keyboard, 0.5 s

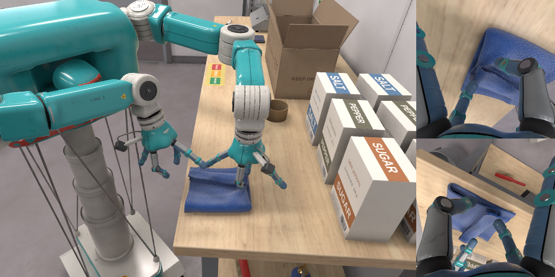R -93 500 544, 25 96 -10, 39 -1 92, 38, tips 0 -25 123, 92 0 112, 0 26 123, -96 0 108. L 88 510 515, 1 100 1, -38 1 -93, 37, tips 0 25 123, 94 0 110, 0 -26 123, -96 0 108. Camera 1482, 0 60 80, 100 0 0

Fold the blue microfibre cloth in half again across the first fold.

R> a74 r24 s42 k1 L> a35 f6 s33 q16 x1
